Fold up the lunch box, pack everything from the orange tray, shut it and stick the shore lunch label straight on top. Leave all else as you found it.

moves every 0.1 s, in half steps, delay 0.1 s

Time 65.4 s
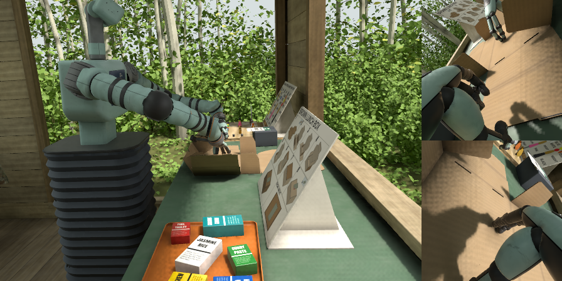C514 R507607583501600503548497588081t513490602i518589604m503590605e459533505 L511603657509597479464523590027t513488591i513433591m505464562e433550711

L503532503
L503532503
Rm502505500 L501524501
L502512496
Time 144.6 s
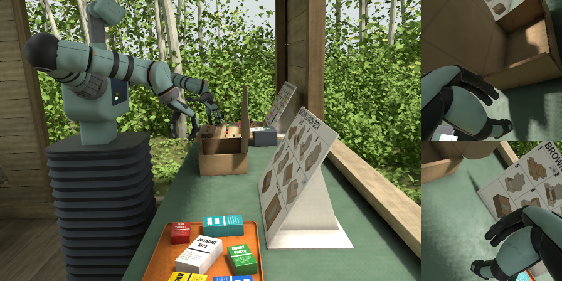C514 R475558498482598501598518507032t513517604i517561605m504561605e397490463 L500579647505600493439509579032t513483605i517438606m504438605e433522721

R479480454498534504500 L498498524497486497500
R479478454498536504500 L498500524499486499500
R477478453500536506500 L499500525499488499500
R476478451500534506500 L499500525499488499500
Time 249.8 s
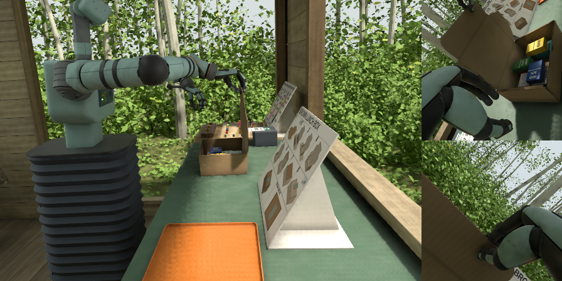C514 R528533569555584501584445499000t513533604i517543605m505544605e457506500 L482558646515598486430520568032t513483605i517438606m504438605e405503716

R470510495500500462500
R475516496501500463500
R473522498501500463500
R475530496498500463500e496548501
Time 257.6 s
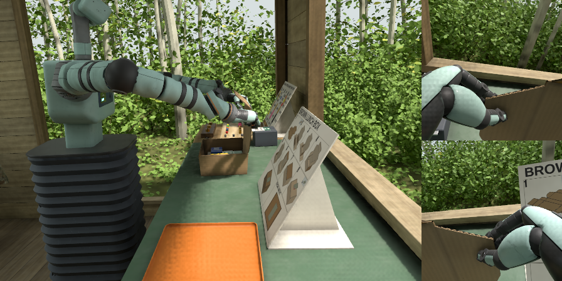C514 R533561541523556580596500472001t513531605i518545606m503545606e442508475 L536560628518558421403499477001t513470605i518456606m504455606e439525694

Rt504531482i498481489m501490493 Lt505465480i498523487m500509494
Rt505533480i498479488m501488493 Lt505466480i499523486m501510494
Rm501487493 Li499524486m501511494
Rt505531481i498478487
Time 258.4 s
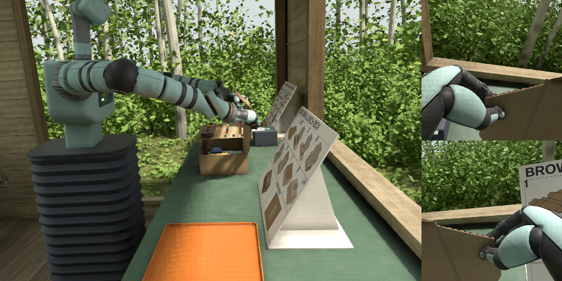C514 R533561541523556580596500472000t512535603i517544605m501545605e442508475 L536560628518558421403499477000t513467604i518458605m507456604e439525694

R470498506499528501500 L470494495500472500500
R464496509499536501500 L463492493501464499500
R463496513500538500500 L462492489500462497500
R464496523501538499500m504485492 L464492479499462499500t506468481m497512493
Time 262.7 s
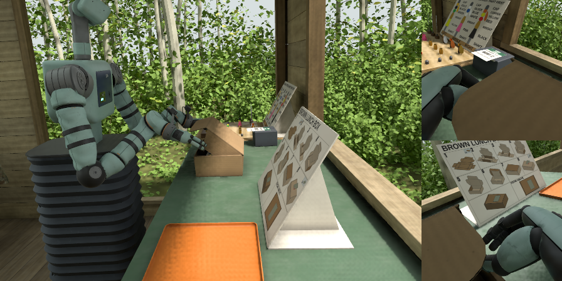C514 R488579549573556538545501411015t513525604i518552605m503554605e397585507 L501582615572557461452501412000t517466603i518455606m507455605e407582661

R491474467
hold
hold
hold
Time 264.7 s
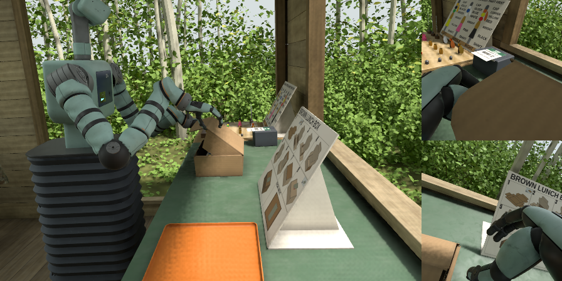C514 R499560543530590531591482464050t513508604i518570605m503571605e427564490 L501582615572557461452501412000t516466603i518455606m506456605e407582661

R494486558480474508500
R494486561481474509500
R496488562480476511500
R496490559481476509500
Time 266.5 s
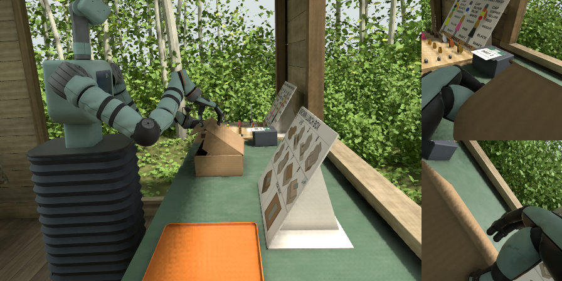C514 R497564573504600501599496515053t509505604i518570605m503571605e446554510 L501583615572557460451500413000t515467604i518454606m504456605e407582661

Rt507507500 Lt500501499i500496500m500498500
Rt507508500 Lt500501499i500497500m500497500
Lt500505499i500492499m500494500
Rt507509500 Lt499508500i500489497m500493500
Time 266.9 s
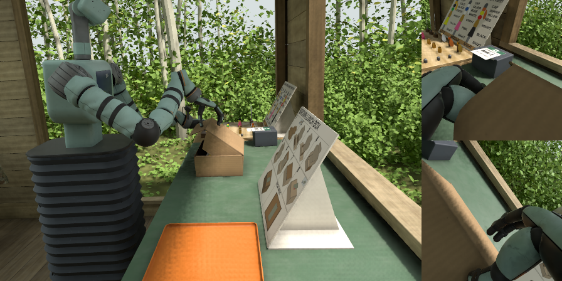C514 R497564573504600501599496515053t511505604i518570605m503571605e446554510 L501583615571557459451500413003t515469604i517453607m504454605e407582662

Lt498509501i500490497
Rt508510500 Lt498508501i500496499
Lt498506501i500501501
Rt507511500 Lt498504501m499499501
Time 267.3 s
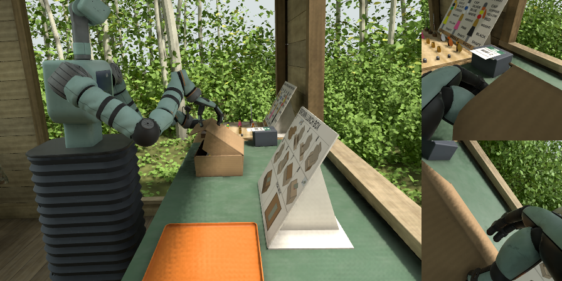C514 R497564573504600501599496516053t512505604i518570605m503571605e446554510 L501583615571557459450499413019t513477604i517443604m504447605e407582662

L496496496
Rt506512500 L482494501
L467494506t501500500
Rt502510500 L461490515t501499500
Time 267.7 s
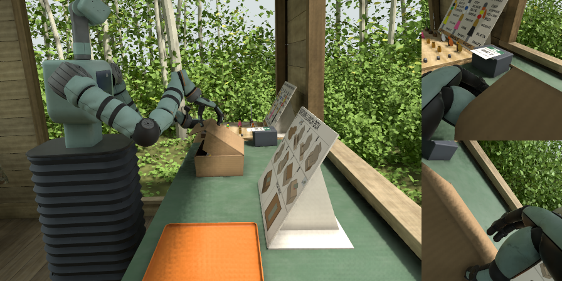C514 R497564573504600501599496515050t516508604i518570605m503571605e446554510 L499582616571557459450500413022t511480605i517446605m503446606e404583663

Rt501509500 L463486524t501498500
Rt499507500 L476486547t501496500e476496539
Rt498505500 L491484566t501496500e484488556
Rt497504500 L500486561503502500500e489484555
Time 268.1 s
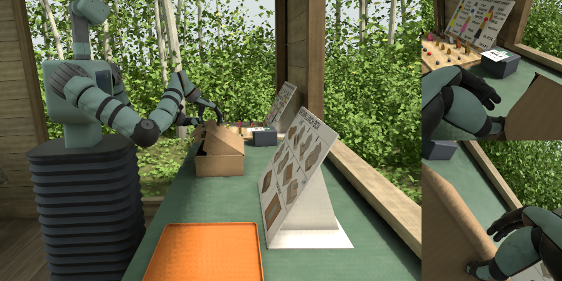C514 R497565573505600502599495515046t518512605i518570605m503571605e445554510 L492580622571557459450500413020t512478605i517446605m503446606e399583667

Rt497503500 L502488545504508499500
Rt497503500 L506488533509516497500t500499500
Rt497502499 L511490529514522498500
Rt496502499 L512492524518524496500
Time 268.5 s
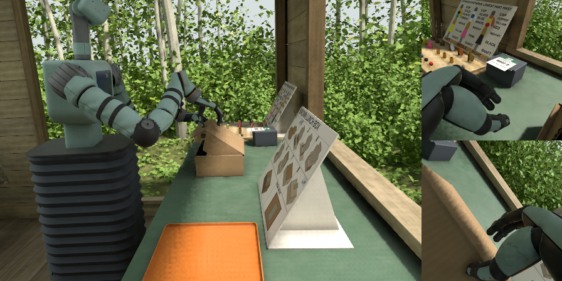C514 R497565573505600501599495515047t516511605i518570605m503571605e445554510 L493578633568559456443505418017t513475605i517446605m503446606e398576683

Rt496501499 L512492522518528496500
Rt496501500 L514492517518530496500e514440567
Rt496500500 L514492515518530496500e517438561
L514490512518530496500e516440551
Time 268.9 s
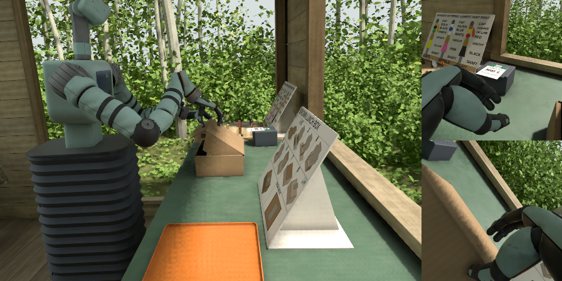C514 R497565573505600502599495515047t514511604i518570605m503571605e445554510 L496577637561563452429516431016t513475605i517446605m503446606e400567694

Rt497499500 L514492512520530495500e516440546
L515492510520530495500
Rt498499500 L514492509518530496500
L512492510518530496500
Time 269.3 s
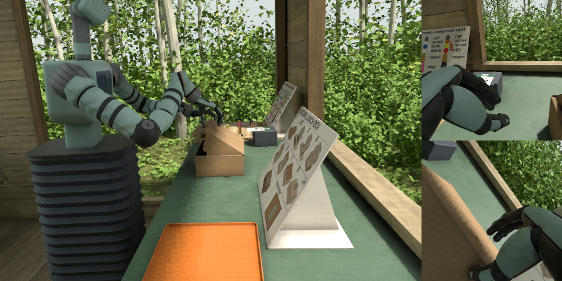C514 R497565573505600501599495515048t512510605i518570605m503571605e446555510 L500576640551569449415529455016t513475605i517446605m503446606e404551706

Rt499499500 L512492510518528496500
Rt499499500 L512490510517526498500
L511492509514522498500
Rt500498500 L507494504509512497500
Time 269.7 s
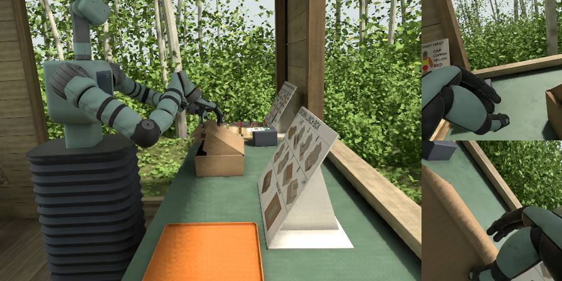C514 R497565573505600501599495515049t511509605i518570605m503571605e445555510 L502575642543574449410535475016t513475605i517446605m503446606e406543710

L500496500503504500500
L497496497
hold
Rt501499500
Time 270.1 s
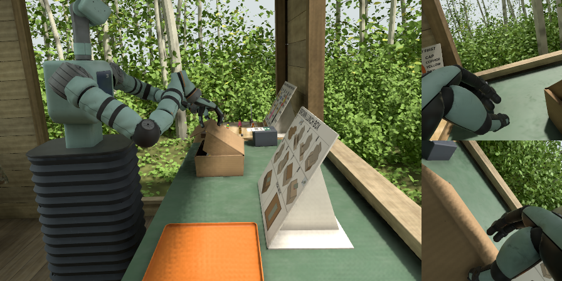C514 R498565573505600501599495515050t512508605i518570605m503571605e445555510 L503575643540576449409536482016t513475605i517446605m503446606e408539711

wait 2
L497496497
hold
Rt501500500
hold
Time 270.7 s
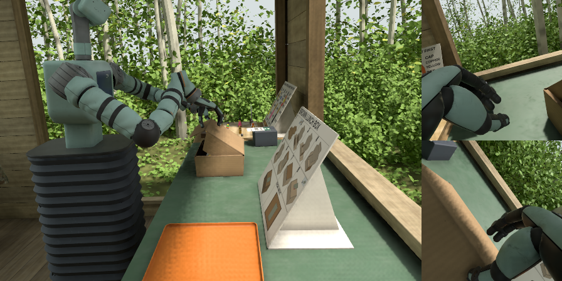C514 R498565573505600501599495515051t512507604i518570605m503571605e445555510 L503575643540576449409536482016t513475605i517446605m503446606e408539711

hold
Rt501500500 L499500490502512493500
L499504484503526486500
L500504483505532485500
R497496497 L500502486506532483500
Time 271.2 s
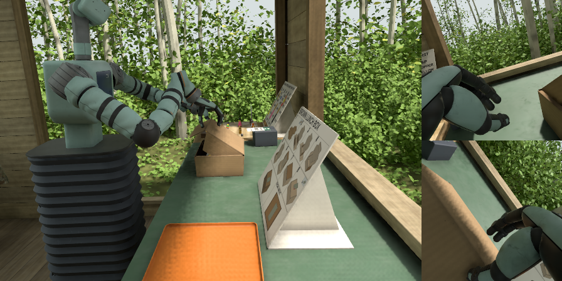C514 R497565573505600502599495515051t512507604i518570605m503571605e445555510 L503576641539575446409541491016t513475605i517446605m503446606e408540711

Rt501501500 L500502486505532482500
R499496499t501501500 L500502486503532483500
L499502487505532485500
L499500487506532483500
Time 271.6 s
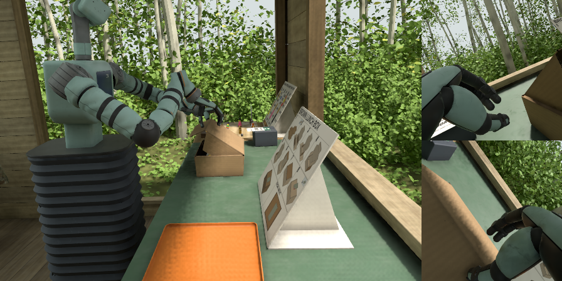C514 R497564573505600501599495515050t513508604i518570605m503571605e446555510 L504577638535572440416552514016t513475605i517446605m503446606e410539710

R497496497 L500500486505532482500
L502502484503532483500
R499496499 L500502486505532485500
L500502486505532485500
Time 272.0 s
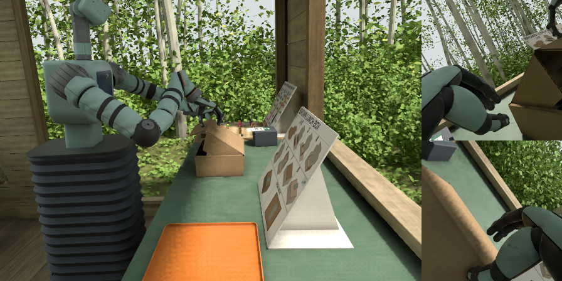C514 R497564573505600501599495515050t513508604i518570605m503571605e446555510 L504577634529570435430562535016t513475605i517446605m503446606e414538708

R496496498 L502502484506532483500
R496494498 L500502483506534483500e533510474
L500500483503534483500e535510473
R497496497 L500502483503532483500e538506470
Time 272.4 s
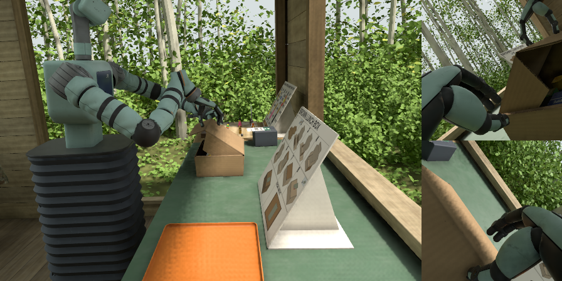C514 R497564573505600501599495515050t513508604i518570605m503571605e446554510 L504579631520570431452568555016t513475605i517446605m503446606e423540702

R497496497t499500500 L499504482506532483500e539504469
L501502480506532483500
R496496498 L501506477505530485500
L501506477505526487500
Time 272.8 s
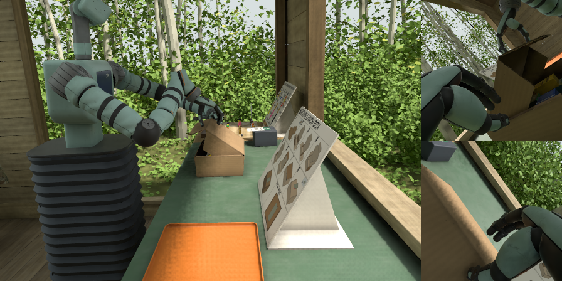C514 R497564573505600501599495515050t513508604i518570605m503571605e446554510 L504580627513570429474571565016t513475605i517446605m503446606e429540697

L498508477506522489500
L498508477505518490500
R496496498 L496510479502510493500
L496512479502506496500
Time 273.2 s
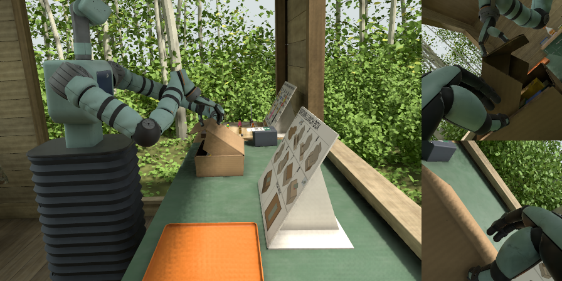C514 R497563573505600502599495515050t512508604i518570605m503571605e446554510 L503582622506571430492570571016t513475605i517446605m503446606e436541690

R494498506501502501500 L496522479
R491498511 L496528476
R491498517500504503500 L499522484
R492500524498506504500 L497512494
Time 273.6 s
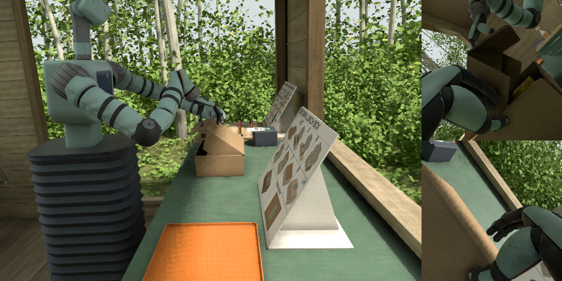C514 R496563574504600502599496514050t512508604i518570605m503571605e446554511 L503588618506571430495570571016t513475605i517446605m503446606e438544686

R491502528498506504500 L497508497
R489500529500508503500 L497506497
R489500529500508503500t501500500 L497506497
R489502527501508504500 L499508496m501501500
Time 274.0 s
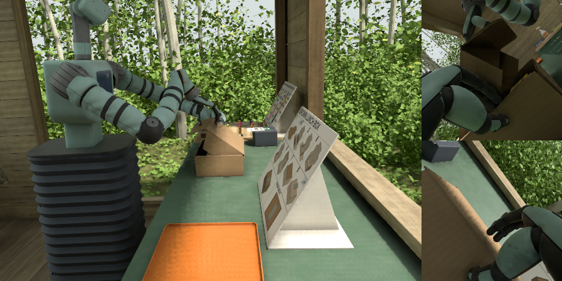C514 R494564581501600501600499508050t512508604i518570605m503571605e448554520 L503590618506571430495571571017t513475605i517446605m503445606e438546684

R492502521501506504500 L499508496
R493500515500504503500 L499508496i501501500
R496498507 Li501502500m500504499
hold
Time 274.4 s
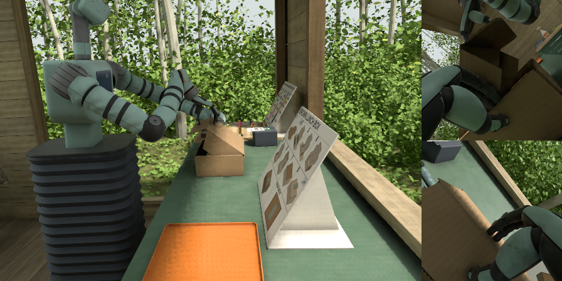C514 R492565586498600501600502504051t513508604i518571605m503571605e448554524 L503590618506570429495571570019t513475605i518445606m504443606e438546684

R499498499i500499500 Lm500505499
Rm500499500 Li500503499m500506499
R499500499500500497500
R497504497500500486500 Li499504499m500507499
R496508496502500473500 Lm500507499
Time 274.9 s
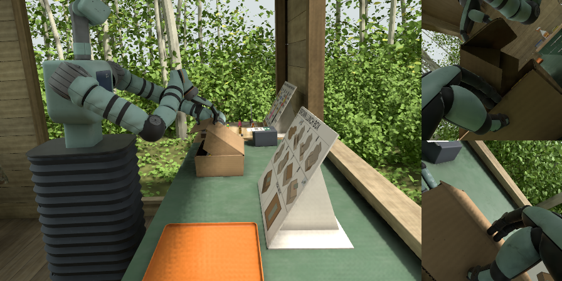C514 R493565586499600501600501504050t513508604i518571605m503571605e448554524 L503590618506570429495571570018t513475605i518445606m504444605e438546684

R496510496501500466500i499499501 Lm500508499
R496512496501500466500t499500500
R497512497502500465500
R500512497502500465500e498498469 Lm501508498
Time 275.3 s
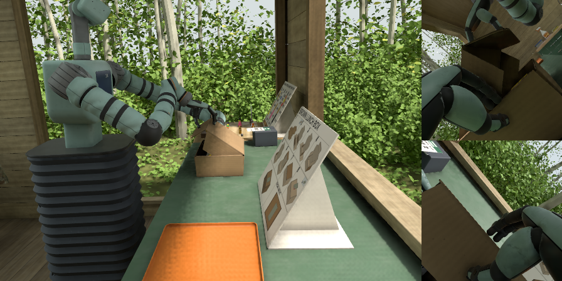C514 R493567586522598501597478504050t513508604i517570606m503570605e445557519 L503590618506570429495571570017t513475605i517446605m503444606e438546684

R502514496502500465500i501500499e499494470 Lm501509498
R506518494501500466500
R511522495501498472500 Lm500509497
R514528495502498476500i500501500 Lm500509497
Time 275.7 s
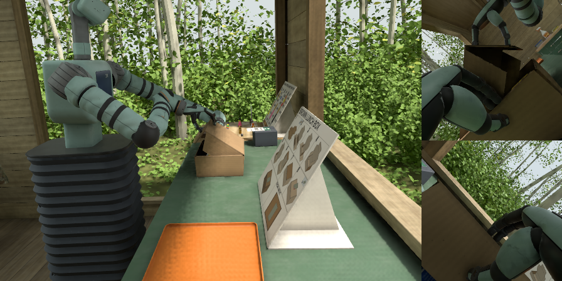C514 R494569586547588502588453503050t513507604i518570605m503570605e445557513 L503590618506570429495571570017t513475605i517447605m504445606e438546684

R509538495501500475500 Lm500510497
R496544496501500472500
R485538495502500479500t499503500e486516494
R483530494e490512495 Lm501510497
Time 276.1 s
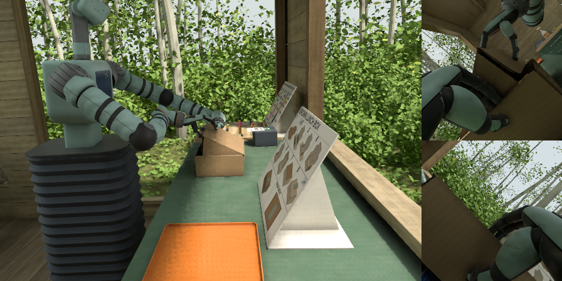C514 R496576586563578503578437503052t513506604i518571605m503570605e443558511 L503590618506570429495571570017t513475605i517447605m503445606e438546684

R486522491500500508500e492508494
R488514490498500524500t499503501e494504494 Li501502500
R490510490498500532500i500498500e496502496
R492512491498500535500m500499500e497502500 Lm500511496
